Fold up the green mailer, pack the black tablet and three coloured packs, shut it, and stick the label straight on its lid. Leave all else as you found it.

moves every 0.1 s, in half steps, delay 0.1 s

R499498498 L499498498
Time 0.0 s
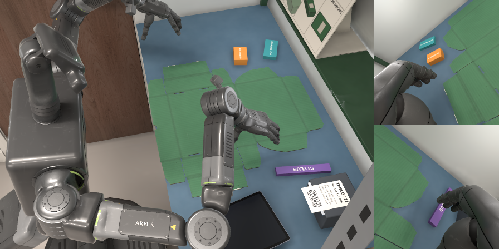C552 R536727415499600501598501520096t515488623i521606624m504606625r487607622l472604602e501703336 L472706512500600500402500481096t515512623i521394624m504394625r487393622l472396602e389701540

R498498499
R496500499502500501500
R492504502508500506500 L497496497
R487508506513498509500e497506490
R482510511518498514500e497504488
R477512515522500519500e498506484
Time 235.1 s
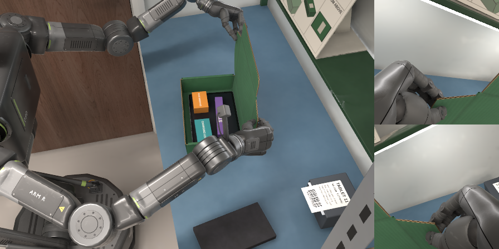C552 R538709416514549586599499484001t515536625i521552626m504553625r487551622l472552610e439700341 L535707508521550416403500476000t515462624i521449625m504448626r487446621l472451609e432715520

hold
Rt501513496i500491497m500497499
hold
hold
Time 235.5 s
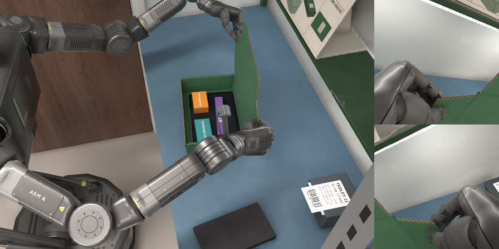C552 R538709416514549586599499484000t515538624i522552626m504553625r488551622l472549609e439700341 L535707508521550416403500476000t515462624i521449625m504448626r487446621l472451609e432715520

R496496499
hold
hold
R496496501500500500500
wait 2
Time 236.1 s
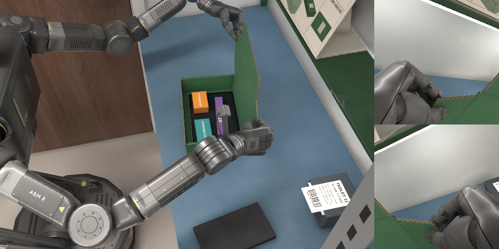C552 R538709416514549586599499484000t515538624i522551626m504553625r488551621l472549609e439700341 L535707508521550416403500476000t515462624i521449625m504448626r487446621l472451609e432715520

R498496501
R494496500500508500500 L494498500500490500500
R486498502500522500500 L484498496500476500500
R476498504500534500500t502514495 L477498492500464500500
R473498507500538500500 L476496488500462500500m500505497r500501500
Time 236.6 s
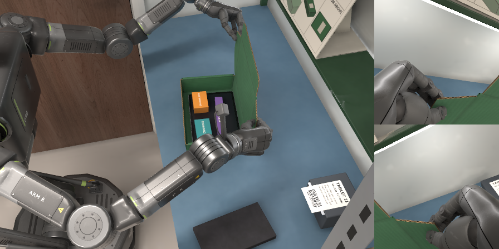C552 R538709416519549585598500478000t515538625i522551626m504553625r488551621l472549609e438699339 L535707508527550418405500468000t515462624i521449625m504448626r487446621l472451609e430719519

R474496511500540500500 L477496485500462500500
R475496515500540500500e504522515 L478496481500462500500
R475494521502540499500e508520523 L477496477498462501500r501504499
R474492526502540499500 L476496471498462501500
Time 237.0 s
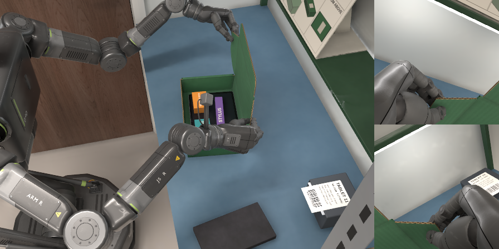C552 R534709417541550576588500452000t515538624i522551626m504553625r488552622l472549609e437702338 L531707507549551429417500444000t514462624i521449625m503447626r487445622l472451609e424731516

R473492530502540499500 L476494465498462501500e485530469
R474492532500538500500 L477494463498460501500e488522478
R475494536499538498500 L481496462500460500500e493514481
R478494539499538498500t503513496i498490496r500501500 L484496459500462500500e500506477
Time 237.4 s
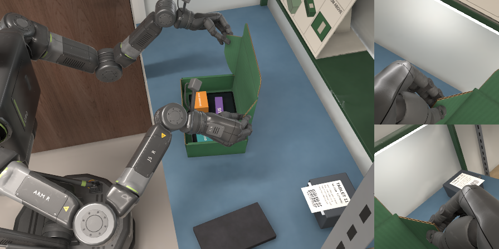C552 R530708420561550562571500430000t515539624i522552626m504552625r488550621l472549609e440705345 L527707503566551445436499423000t514461624i521448626m504448625r488448621l472451609e420738510

R479496545500538500500 L485496454500462500500e505502474
R480498547500540500500 L485498452500462500500t501490496m501503499e510498470
R469504540502532499500 L472502460499470498500e503500489
R451512524501516498500 L453510473499484496500e484508525
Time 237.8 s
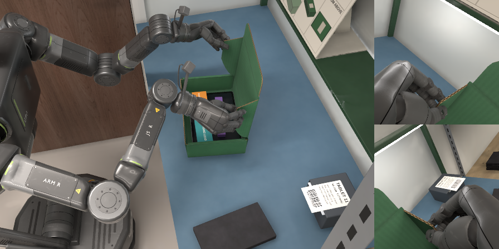C552 R527708427576549543549499413000t516539624i521554627m504552624r488551621l472549609e445706360 L524707496579550465460500408000t516462624i521446626m504449625r488449621l472451609e421738505

R438520509501504498500 L438518486499496496500e466520543
R435526503t501512495m500499499 L434528487497502497500e456534527
R439534504501498498500 L441534487e449544504
R445544505501498498500 L444542486498504499500
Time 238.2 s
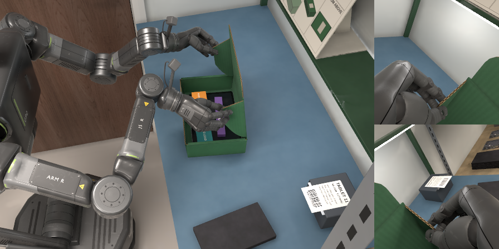C552 R517711429581546537541499409000t516539624i522555627m504552625r488551621l472549609e444710362 L514710494584547472468500405001t516462624i521445627m504448625r488449621l472451609e415743511

R451552503501498498500 L451550487499504496500
R454556504501496498500e468566496 L456556489498502494500
R460560505502496493500e457584502 L461560492496502493500
R466564505506498490500t500512496i498486495m500500501e447590504 L467564494495504491500t499489497i499512496m500503499
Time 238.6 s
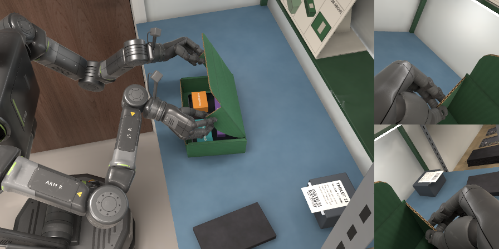C552 R507719428582542537542499409000t516539624i522555627m504552624r488551621l472549609e440718360 L503718493585543471468500405001t516462624i521444627m504448625r488449621l472451609e403751511

R476554504504498491500e455568504 L478554494495504491500
R491532505e474536503 L492532494
hold
L505506495
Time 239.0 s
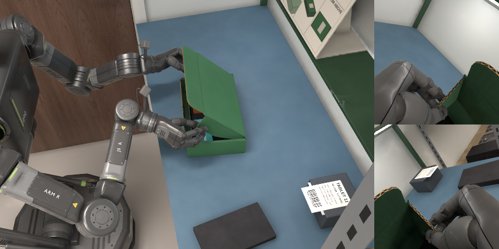C552 R502728428585535539542499409000t516538624i520555627m504553625r488551621l472549609e432732360 L498727493588536469467500406001t515463624i522445627m504449626r488449621l472451609e391757512

hold
hold
R495498497496484509500t500507497i500491497
R489492491494470514500t500501500i500499500
R487490489492462515500t500499500i499500500m500501500r500501500l500501500
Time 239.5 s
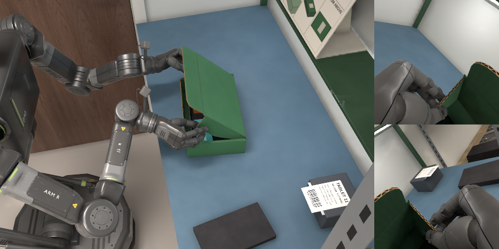C552 R502728428584537541544499410001t516538624i521556627m504553625r488551621l472549609e431732359 L498727493588536469467500406001t515463624i522445627m504449626r488449621l472451609e391757512

R488490493492462515500i499499500e493472438
R490492494489462513500t500499499i500498499m500500499r500502500l500502500e496466441
R492492494489462513500t500501499i500497499r500501500l500501500
R492492492489464511500t500497500i500501499m500504500r500504500l500504500
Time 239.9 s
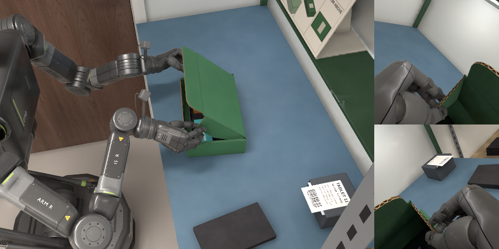C552 R499727427567547557565499424006t516536624i520559628m504554625r488552621l473550609e430726346 L498727493588536469467500406001t515463624i522445627m504449626r488449621l472451609e391757512

R491492490489464511500i500504499r500504500l500505500 Li498513495m500502499
R492494486486464510500t499492500i500509496m500508500r500509500l500513500
R493494483486464508500t499499500i501506496m500502500r500503500l500507500
R492492479488464508500t500495500i501509496m500506500r500507501l500509500e486452448
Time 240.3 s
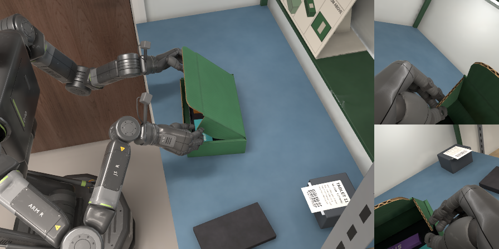C552 R496726426547557567582500443014t515532624i520563627m504559625r488558621l473557609e428720336 L498727493588536469467500406001t515463624i521445627m504449626r488449621l472451609e391757512

R494492477488464508500t500496500i501503501m500505500r500506501l500507500
R494492472485464506500t500490500i500505501m500510500r500510500l500509500
R496490472483466505500t500486500i500507501m500513500r500513500l500512500
R505470472480468501500t500483500i500512500m500516500r500514500l500515500
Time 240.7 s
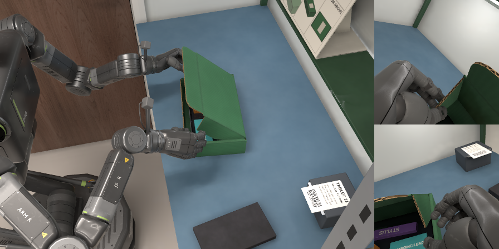C552 R494725421526566571594499465027t515526624i521570625m504566625r488567622l473568610e425711326 L498727493588536469467500406001t515463624i521445627m504449626r488449621l472451609e391757512

R515446473475472499500t500487500i500512500m500514500r500513500l500515500
R521432471472474497500t500494500r500509500
R520430474472474497500
R519428486472472497500
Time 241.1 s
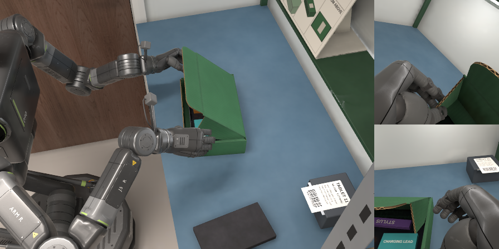C552 R496717415513577563599495486059t515509624i521583625m504584625r488583622l473587610e425700323 L498727493588536469467500406001t515463624i521445627m504449626r488449621l472451609e391757512

R519430507472472495500i500500501e535444528
R515440533470474496500
R508452552470474496500
R503460565472474495500 Lt499489496m500501500
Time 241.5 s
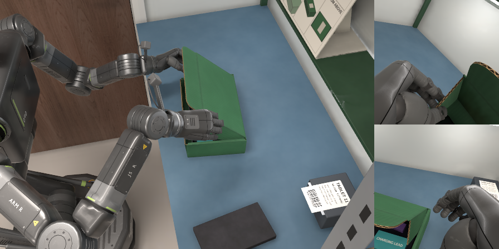C552 R499704415504588548600492506060t515509624i521584626m504585625r488585622l473587610e432689328 L498727492588537469467500406001t515463624i521445627m504449626r488449621l472451609e391757512

R502464568472474495500
R503468570472474495500
R503472572472474495500
R504480574472474495500
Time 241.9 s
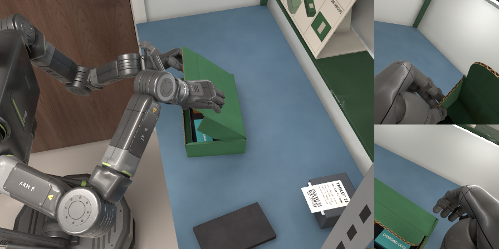C552 R500697428499595530596493526060t515509624i521584626m504585625r488585622l473587610e441681342 L498727493588537469467500406001t515463624i521445627m504448626r488449621l472451609e391757512

R504488574472474495500e527460584
R504494574472474495500e521460585
R502498574474476495500
R502500582482484497500
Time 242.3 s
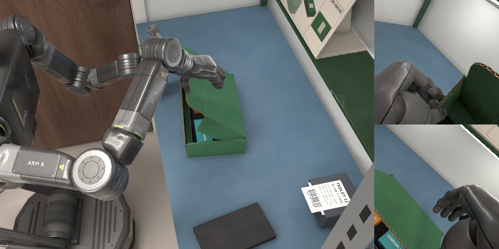C552 R501695442498600510590497544060t515509624i521584626m504585625r488585622l473587610e447673359 L498727493588537469467500406001t514463624i521445627m504449626r488449621l472451609e391757512

R504500588491492498500
R506504581
R507506564
R505516542
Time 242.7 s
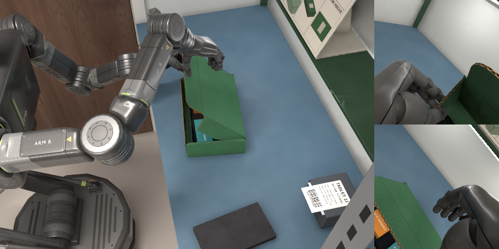C552 R502696458499600500586501552060t515509624i521584626m504585625r488585622l473587610e449670378 L498727493588537469467499406001t514463624i521445627m504449626r488449621l472451609e391757512

R500524523
R498520509
hold
hold
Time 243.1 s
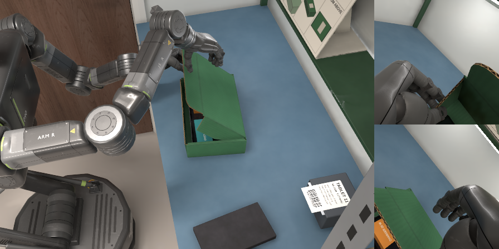C552 R502700465499600501586501551060t515509624i521584626m504585625r488585622l473587610e450672384 L498727493588537469467499406001t514463624i521445627m504448626r488449621l472451609e391757512

hold
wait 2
R500498494
hold
hold
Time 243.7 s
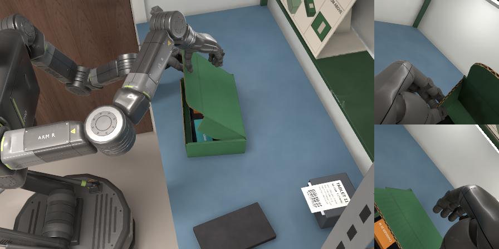C552 R503700465499600501586500551060t515509624i521584626m504585625r488585622l473587610e450672384 L498727493588537469467499406001t514463624i521445627m504448626r488449621l472451609e391757512

hold
R475518499502500493500 Lt500485494i499517493r500501500
R453536496506500486500e503522451 Lt502474489i498523490m500505498r500502499
R455546494513500478500e502530439 Lt504466482i498527486m500507496r500503499
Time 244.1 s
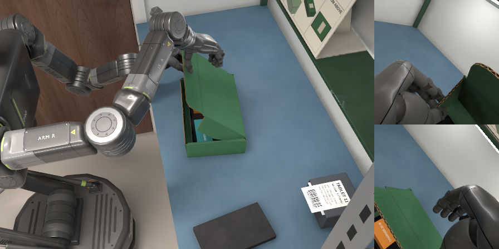C552 R501701465501600501586499551060t515510624i521584626m504585625r488585622l473587610e450673382 L498727493588537469467499406001t514463624i521446626m504449626r488449621l472451609e391757512

R469546492516500475500 Lm501508496r500503499
R479542493517500472500t503498500 Lt506466482i497525487m501510495
R488540493519500470500t504498500
R496538495520500468500t505499500 Lr500501500
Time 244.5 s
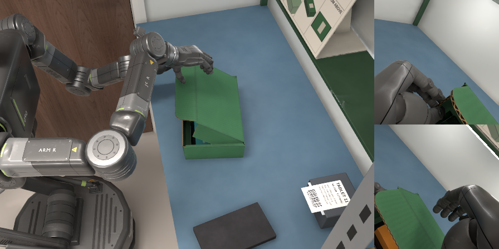C552 R496709464517598511584479550060t512509624i521584626m504585625r488585622l473587610e450679371 L499729492587538469467499406000t512461624i521448626m504448626r488452620l472451609e391757512

R505538495520500468500t505500501
R517538495519500470500
R530538496517500472500t505501501
R543534497513500478500t504503501 Lt508466483r500501500
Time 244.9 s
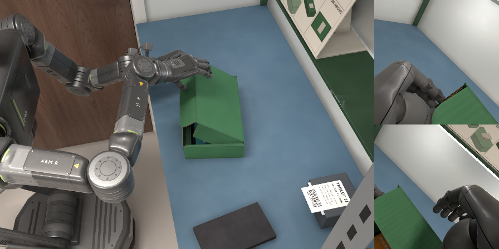C552 R497714464537590523577456546063t514507624i521584626m504585625r488585622l473587610e449689364 L499729492587537469467499406000t512461624i521448626m503448626r488453620l472451609e391757512

R550528494508502483500e495534497
R538512496506502490500t499506500e498514501
Rt498506500 Li497526487r500501499
R498500499500500500500t496506500
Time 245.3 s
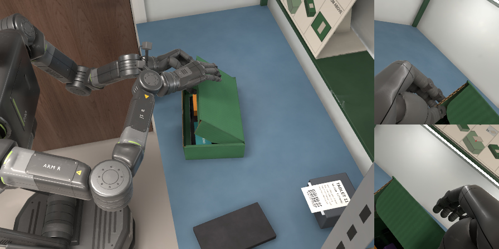C552 R505719464546584528572446543063t520506625i521584626m504585625r488585622l473587610e448695363 L499728492588537469467500406000t514461624i521447626m503448626r488454620l472451609e391756512

R487498499497500503500t496506500
R483494498495500505500t496506500
R485494498496500507500t496505500
R491494498
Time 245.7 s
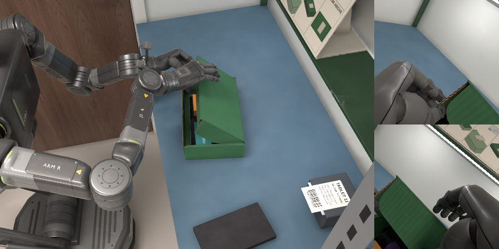C552 R503719464544586527573448544060t517509625i521584626m504585625r488585622l473587610e448694363 L499727492588537469467500406000t514461624i522447626m503448626r488455619l472451609e391756512

R497496497t496504500
hold
hold
Rt496503499
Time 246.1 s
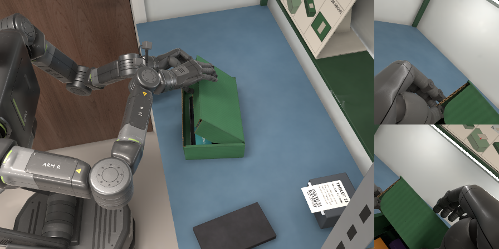C552 R502718464542587527574450545058t516511625i521584626m504585625r488585622l473587610e448693363 L499727492588537469467500406000t514461624i522447626m503448626r488455619l472451609e391756512

R503498495498502501500t496502499 L495500497501506502500t502482493i498514494m501505497
R503498495497502503500 L495496495504514505500t499500500i500501500m500501500
R505498495495502505500 L492494494504522507500t500501500i500499500m500499500r500499500l500499500
R504500493494502508500t496501500 L492492494502526508500t500501500i500499500m500498500r500498500l500498500
R504500491492504510500 L493494496505528509500t500499499i500502499m500500499r500499500l500499500
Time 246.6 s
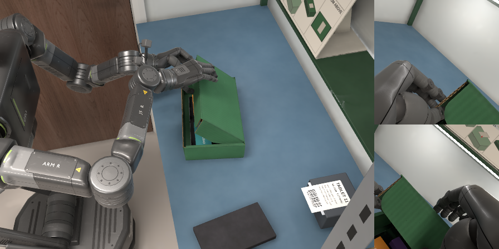C552 R502718464540588525576453545058t515511624i521584626m504585625r488585622l473587610e448692363 L498727492584539463460500408002t514463624i522444627m503447627r488455619l472451609e392755515

R503500489491504513500t497500500 L493494498508532512500t500500499i500502499m500500499r500498500l500498500
R501500489492504515500t498500500 L492494500508536514500t500505500i499497499m500494500r499492501l500493500e506464573
R501502489490504517500t498500500 L490492503510538514500t500512500i499490498m500488499r499483502l499484501e505458578
R497510490t498499500 L491492507510536514500t501506500i499496497m501494499r500490502l500492500e503454572
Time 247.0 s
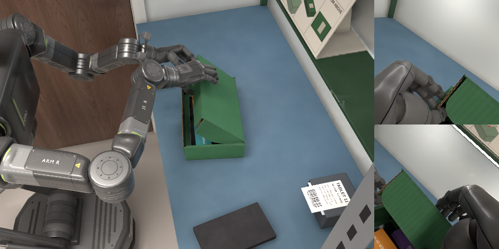C552 R501719463532593519581463546058t514511624i521584626m504585625r488585622l473587610e449689365 L497726491571547448441500419008t514465624i523439628m503445626r488451619l472448609e392750527

R488520493501502498500 L492492510511536511500t501507500i499496496m501493500r500489501l500493500
R479534493507500488500 L491492513511536511500i499500499l501494499
R478540494508500483500t498500500i500498499e492540479 L492492515513536509500t500508500i500494500m500491500r500489500l499488500
R479542493508500483500i500497499e491540482 L492490517513536509500i500496502m500494500l500491500
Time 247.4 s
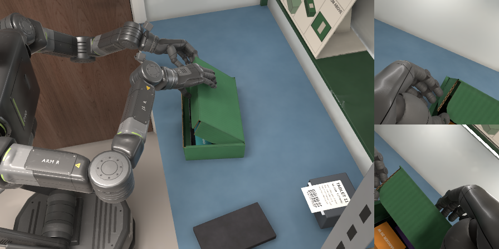C552 R499722462532593518582463544061t514509624i521586626m504585625r488585622l473587610e449691364 L495725492552557436423500437026t515474624i521433624m504434626r487436621l472435609e392741540

R482542495506500486500t499500500 L492490517513536509500t500509500i500491501m500491500r500490501l500489500
R484540496i500496500 L491492519515534508500t500505501i500496501m500496500r500495501l501495500
R484540496500500500500 L492492523514534506500t500509501i500492500m500492500r500492500l500493500
R484536494497506505500t499496500i500501501m500505500r500505500l500504499 L497478536511528503500t500509500i500491500m500491500r500490500l500491500
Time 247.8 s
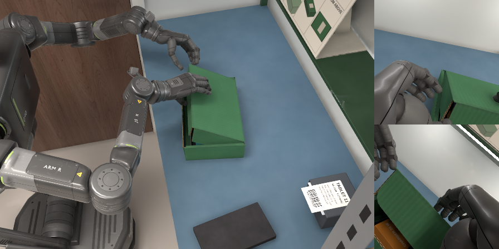C552 R496730462540589522578454543062t515508624i521586625m504585625r488585622l473587610e447698362 L493724496532566432410500457043t515483624i521425626m504425625r487425622l473422609e393731550

R482528488498516507500i499502501 L505458555505516503500t500506500
R479522483498524507500t499497500l500503499 L511442570
R476518482498528507500e502510522 L514436575
R477518485497522505500t501500500 L513448556
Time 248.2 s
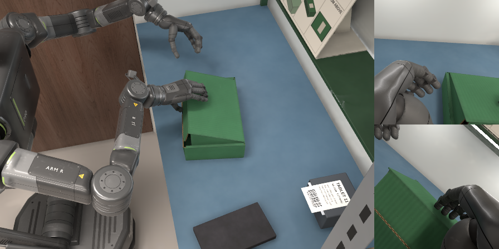C552 R493735460539590518583457536072t514504624i521592625m504591625r488589622l473591609e446702363 L494717506521569431405499469060t515491625i521416626m504416625r487415622l473413609e394722555

R485510492497512503500t501501500m500498500 L506470529
Ri500495500m500497500
hold
Ri500494500m501496500
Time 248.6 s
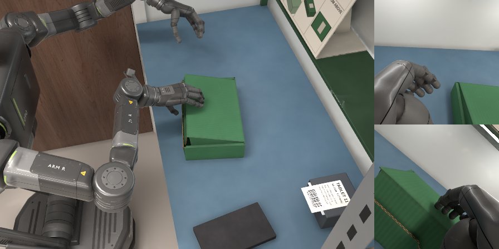C552 R490737458539591513587459528073t515504624i521592625m504592625r488590622l473590609e447703366 L496711514521569431405499469060t515491625i521416626m504416625r487415622l473413609e395718557

Ri500494501m500495501
hold
Ri499494501m500495500 L499498496
hold
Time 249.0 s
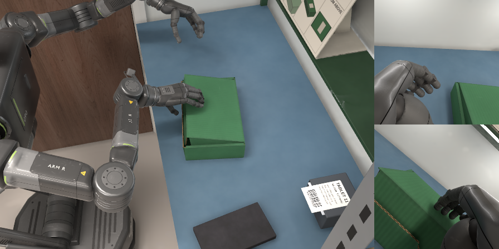C552 R490737458539591513587459528071t515504624i521590626m504590626r488590622l473590609e447703366 L496711514522569431405499469060t515491625i521416626m504416625r487415622l473413609e395718557

R496502499501500502500
Ri500495500 L499496496
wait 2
R491512498495500514500t500497500i500499500m500499500r500503500l499505498
R487522497491500527500t500493500i500504500m500505500r500507500l499507497
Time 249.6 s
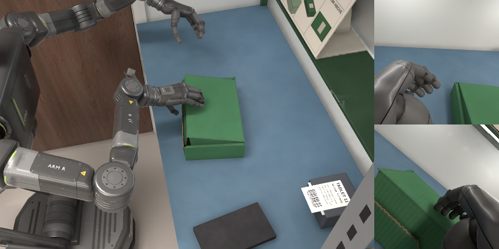C552 R490737458539591513587459527070t515504624i521589626m504589625r488590622l473590609e447703366 L496711514522569431405499469060t515491625i521416626m504416625r487415622l473413609e395718557

R487524497491500534500i500506500m500506500l499507497
R487522497492500531500i500505500m500505500
R491516498494500522500i500504500m500504500
Ri500502500
